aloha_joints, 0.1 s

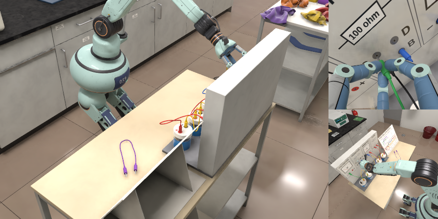R joints 2 22 93 -115 17 -82, 709 -87 259, 84 -29 -46, -53 -27 -80, 8, tips 0 -11 144, 12 5 144, -12 6 145. Torso joints 205. Base. Camera 994 -1332 984, -36 70 -61, 88 48 2
[0.029, 0.386, 1.627, -2.001, 0.291, -1.423, 0.06, 0.000, -0.011, 0.144, 0.012, 0.005, 0.144, -0.012, 0.006, 0.145, 0.205, 0.000, 0.000, 0.000]

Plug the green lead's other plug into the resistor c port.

[0.030, 0.390, 1.618, -1.990, 0.288, -1.434, 0.00, 0.000, -0.009, 0.143, 0.003, 0.003, 0.140, -0.003, 0.005, 0.140, 0.205, 0.000, 0.000, 0.000]
